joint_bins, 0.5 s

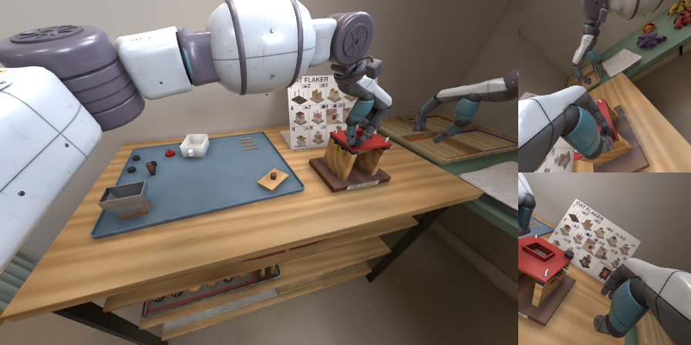R joints 138 89 -87 100 90 -61 7, 704 -590 166, 11 5 -99, 99 11 11, 45, tips 22 25 153, 29 90 155, 6 91 154. L joints 138 4 -87 84 100 -58 3, 675 -335 172, 0 0 -100, -20 98 0, 8, tips 22 -37 153, 24 -75 155, 9 -56 79. Torso joints 280. Camera 263 -9 401, 78 -8 -62, -11 -99 0

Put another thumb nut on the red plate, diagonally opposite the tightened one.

128 128 128 128 128 128 128 97 128 128 128 128 128 128 128 128 128 127 128 128 128 127 128 128 0 128 134 129 128 122 129 128 128 130 128
